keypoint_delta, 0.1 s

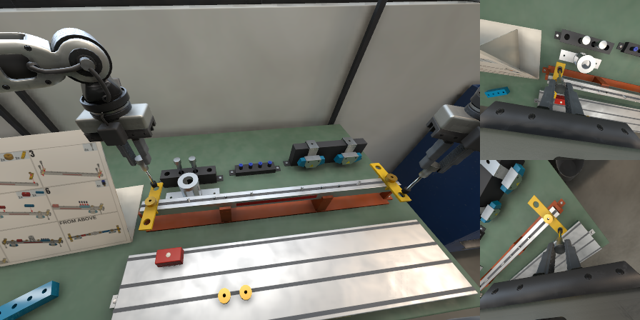R 422 295 273, 0 100 0, 92 0 -39, 19. L -225 295 291, 0 100 0, 99 0 12, 19. Base. Head -7 46. Camera 507, 0 72 70, 100 0 0

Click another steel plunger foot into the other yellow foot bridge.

R499506498518500494482500509 L500506501481500498519500502 B500500500
